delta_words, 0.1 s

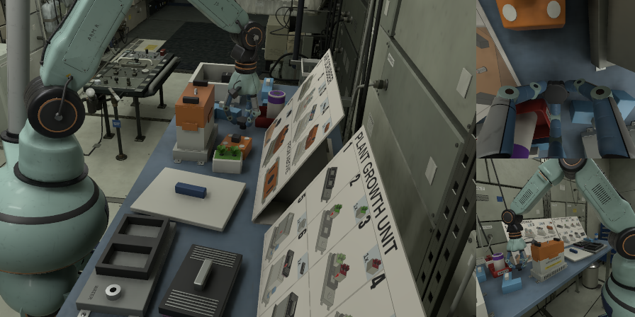R 33 534 1130, 0 100 0, -63 0 77, 33, tips 0 -24 146, 21 12 146, -22 12 146. Base. Camera 573, 2 51 86, 100 -3 0

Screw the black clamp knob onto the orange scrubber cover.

R left 2 up 36 near 2 tipaway 0 close 15t500513495i483491492m517490492 B500500500
